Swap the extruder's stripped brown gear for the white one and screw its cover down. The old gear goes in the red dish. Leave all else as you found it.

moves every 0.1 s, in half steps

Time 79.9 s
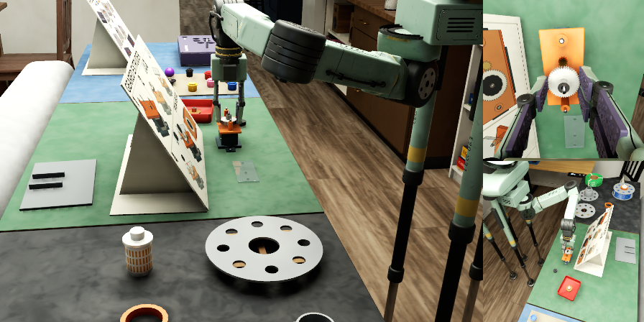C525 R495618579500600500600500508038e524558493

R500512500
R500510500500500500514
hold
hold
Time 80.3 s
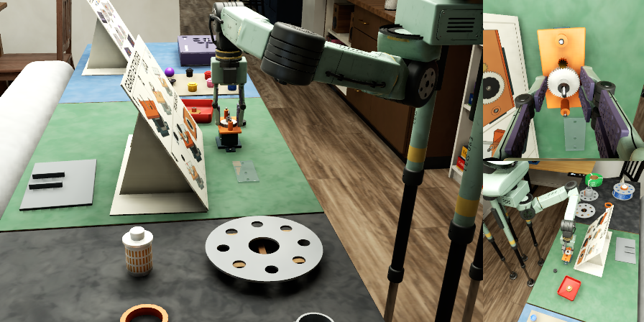C525 R495620579500600500600500508045e524559493

hold
hold
hold
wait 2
R498486501
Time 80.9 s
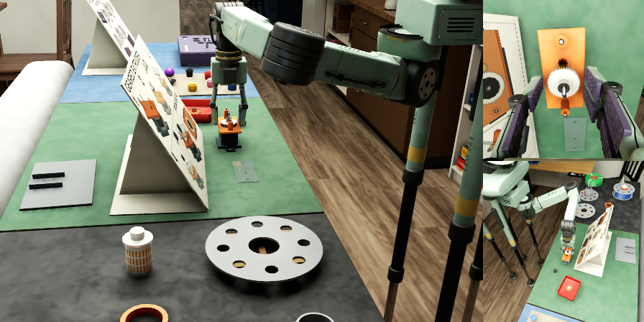C525 R495620579500600500600500508052e524559493

R500472500
R500460497
R503454490500500500508
R509468464
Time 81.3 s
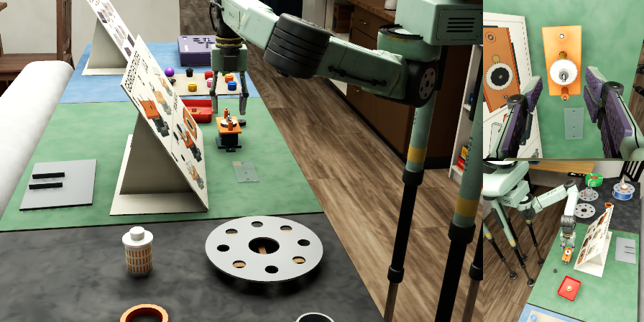C525 R495612578500600500600500508054e525556493

R516488434500498500500
R521512413500496500500
R524526406500496500500
R524534406499496498500
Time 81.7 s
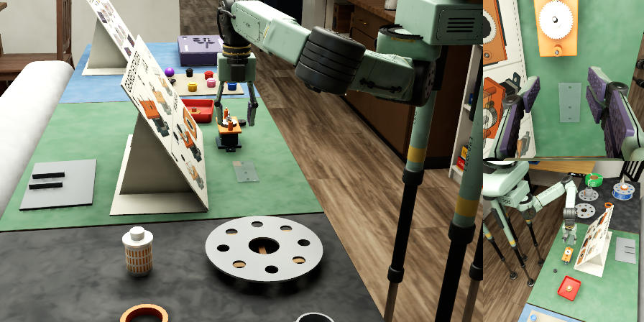C525 R499613561499600500599501510060e538558480

R524540406499496498500
R522548415
R521552426499498498500
R515548445
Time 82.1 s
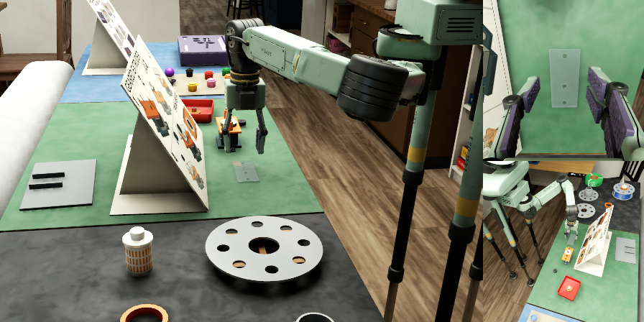C525 R504623543500600500599500512060e553566467

R507538468500498500500
R502522489
R500508497
hold
hold
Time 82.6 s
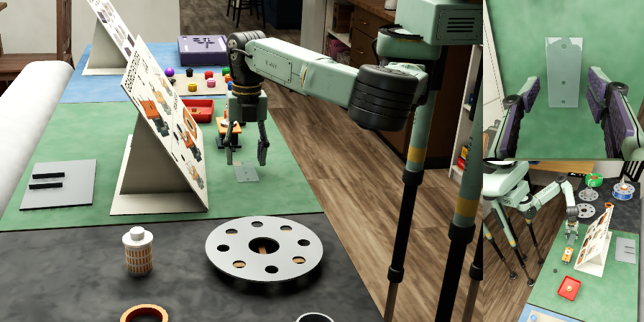C525 R505628539500600500599500513060e557569465

R502514499
R500526497
R500528497
R500522500500500500479
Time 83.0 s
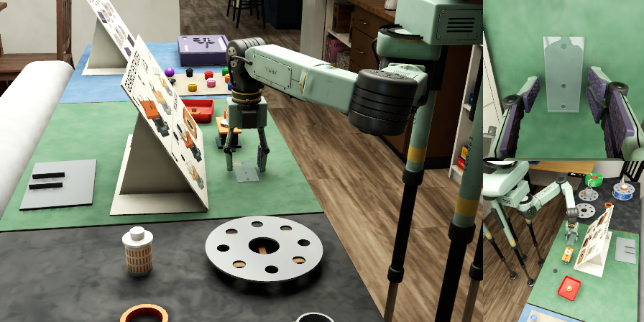C525 R505633538500600500599500513060e557571465

R501514502
R501506502
hold
R500504500
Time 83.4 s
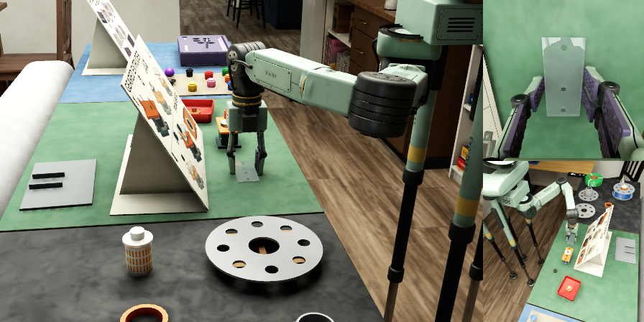C525 R505634538500600500599500513048e557572465

hold
hold
hold
hold
R500490500
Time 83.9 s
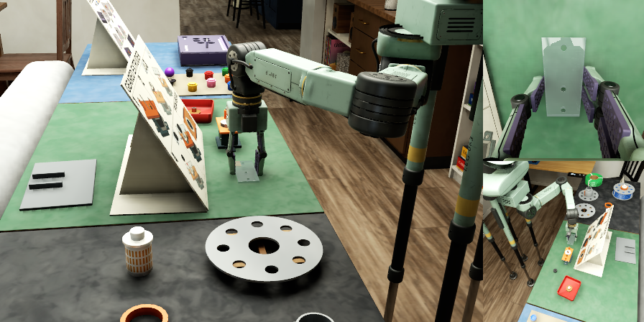C525 R505634538500600500599500513047e557572465

R500474503
R498446511
R496428525
R490422544
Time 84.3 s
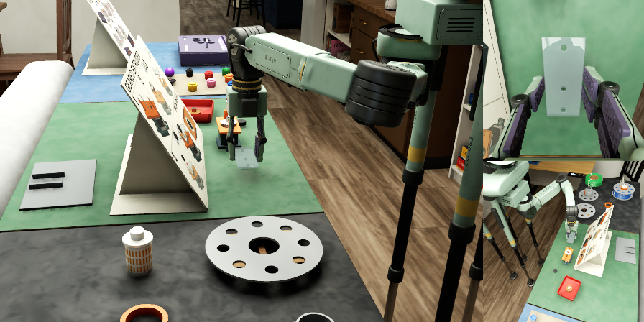C525 R505624541500600500599500513047e556567466

R484424563
R481434576
R478442585
R477454591
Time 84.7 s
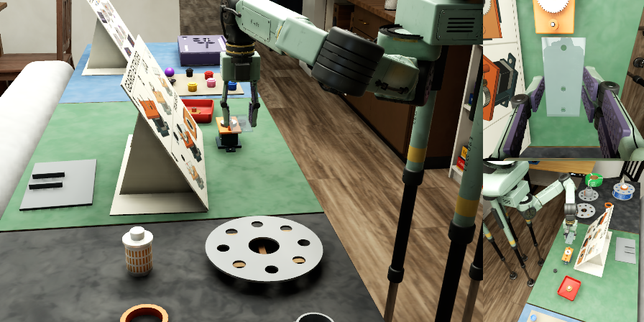C525 R501609557500600500599500513047e542556477

R476466596
R477486598
R478504590
R485520561
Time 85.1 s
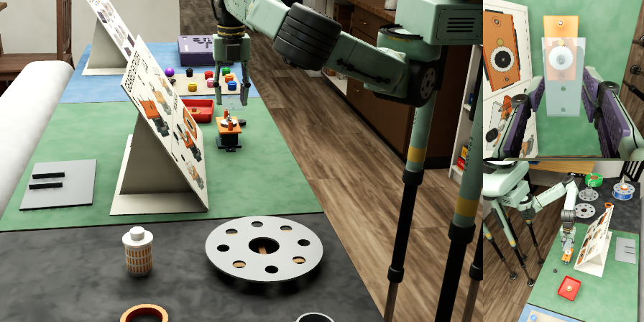C525 R496605577501600500599499513047e528551493

R492528533
R498522511
hold
hold
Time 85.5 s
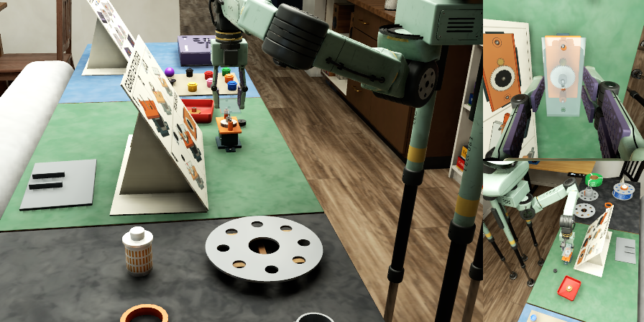C525 R495609581500600500599500513047e525552496

hold
R500502500
R499508498
R499512498
R499512498
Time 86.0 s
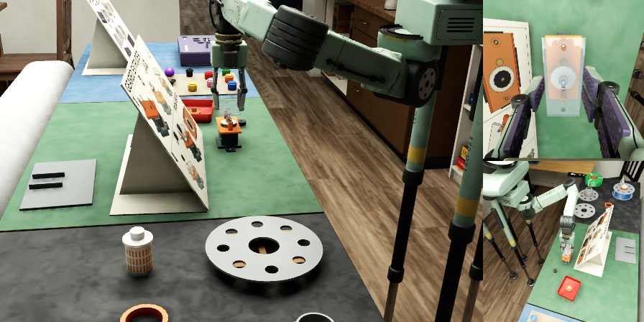C525 R495611581500600500599500513047e524553496

R500510500
R500512500
R500512500
R500512500
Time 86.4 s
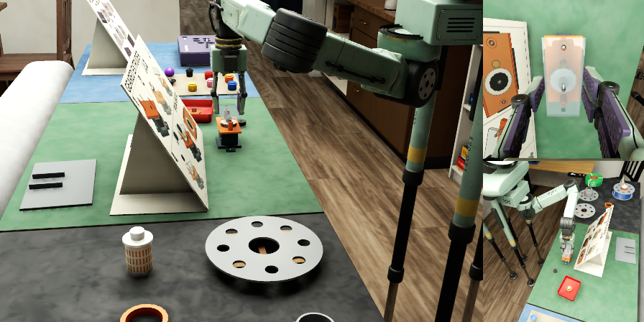C525 R495613581500600500599500513047e524554495

R500510500
R500510500500500500514
R500506500500498500513
hold
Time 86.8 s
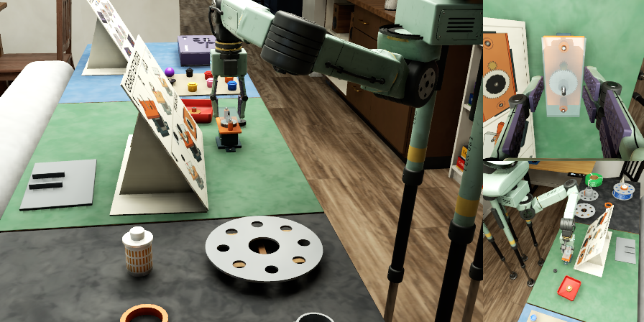C525 R495615581500600500599500514054e524555495

hold
hold
hold
hold
R500484500
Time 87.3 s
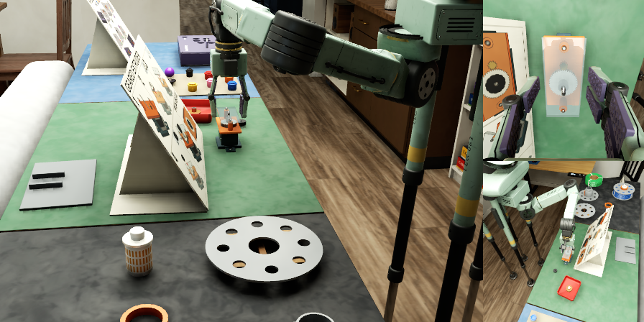C525 R495615581500600500599500514060e524555495

R501468504500494500481
R506454525500466500500e486494522
R513452552500438500500e472496543
R520470579500418500500e458500565
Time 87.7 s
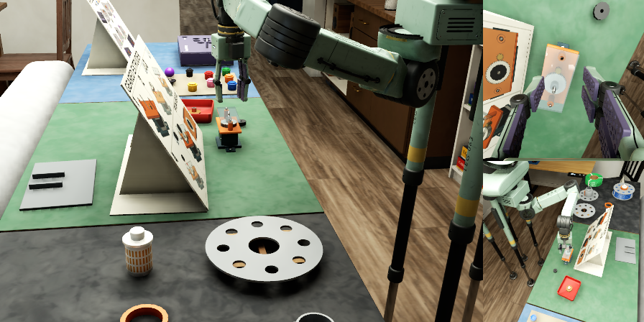C525 R496606588500600500590500544044e521553500

R523494597498410501500e457490580
R524526598500408500500e455504584
R524548591500406500500e462508577
R519572570502408499500e466530562
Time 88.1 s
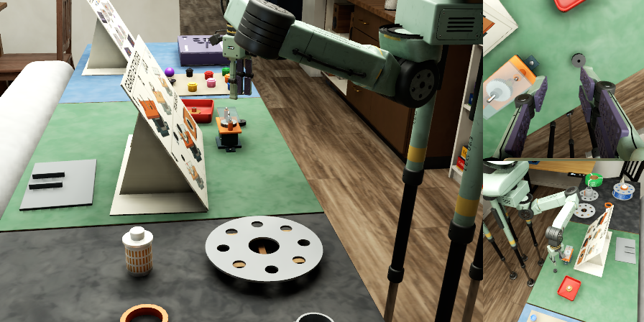C525 R502612609500600499542501591041e512553517

R513582552500414500500e470542547
R509576530501430502500
R505558514501448502500
R501530502503472500500
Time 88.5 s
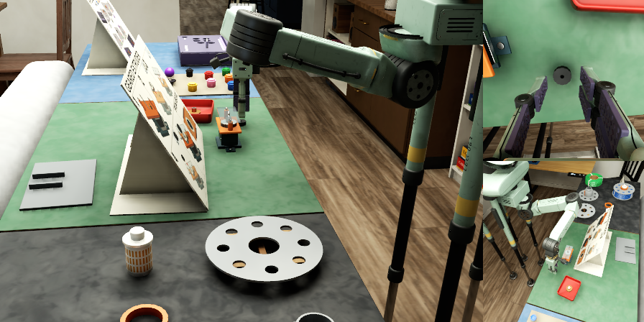C525 R503626614500600499499501600041e508559525

hold
hold
R500500500
R500502500
R502512499
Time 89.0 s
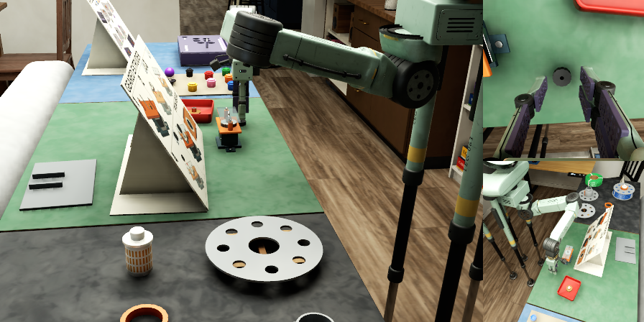C525 R503627614500600500495500600041e508559524

R500522497
R500526497
R500520500500500500478
R500512500
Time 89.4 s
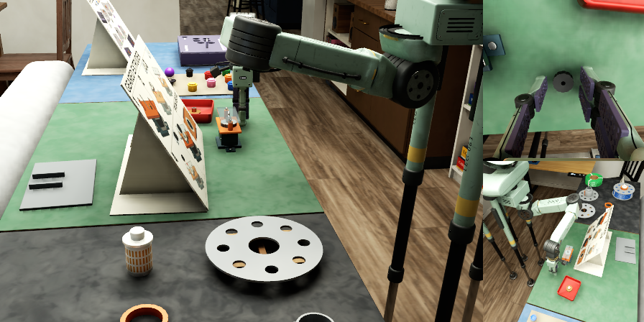C525 R503632614500600500495500600040e507561524

R500504500
hold
hold
R500486500500494500500
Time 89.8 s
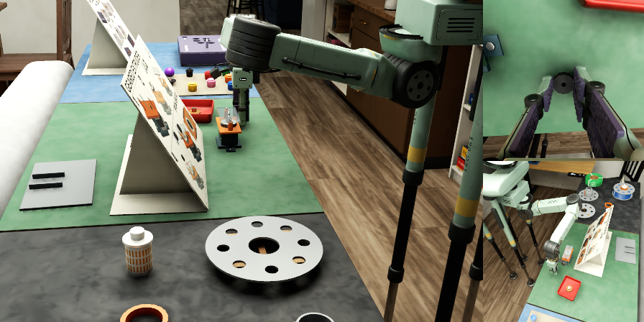C525 R503632614500600500495500600025e507562524

R499466496500484500500
R497440485500460500500
R493422473500434500500e518472470
R488416452499418498500e522480455
